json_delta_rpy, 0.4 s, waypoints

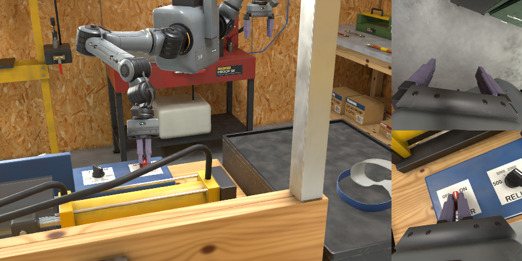R 272 -780 969, 32 -48 -82, -83 -55 0, 12. L 321 6 1210, 1 -5 -100, -64 -76 4, 94. Base. Camera 1020 -1823 1581, -44 81 -38, 88 47 -2

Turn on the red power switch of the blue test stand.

{"right": {"position": {"x": 0.4, "y": -0.6, "z": -0.1}, "rotation": {"roll": -0.2, "pitch": 0.4, "yaw": -17.5}, "grip": 0.00}, "left": {"position": {"x": -0.2, "y": -0.2, "z": -0.1}}, "base": {"forward": 0.0, "left": 0.2, "turn_left": 0.0}}
